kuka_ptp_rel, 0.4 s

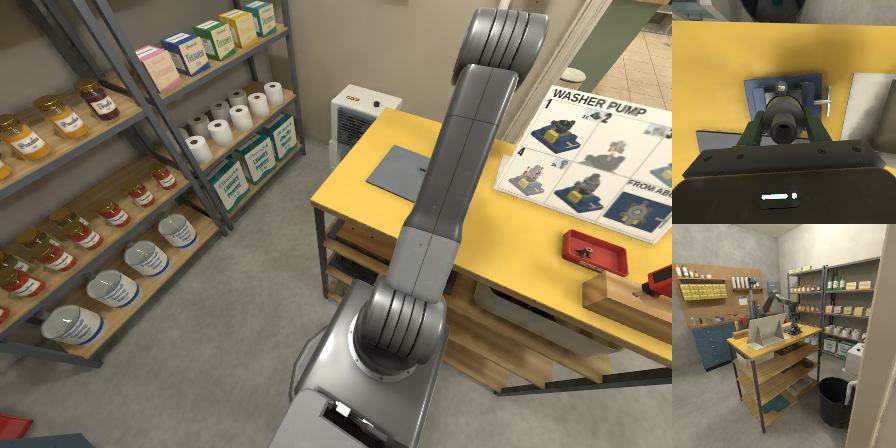R joints -6 56 45 0 70 1, 769 9 1013, 15 1 -99, 10 -100 0, 54. Torso joints 487. Base. Head 29 54. Camera -104 35 1519, 51 28 -81, 48 -88 0

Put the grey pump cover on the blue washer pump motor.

PTP_REL {A1 -0.04, A2 0.28, A3 -0.32, A4 -0.29, A5 0.26, A6 0.10}
GRIP(75.0)
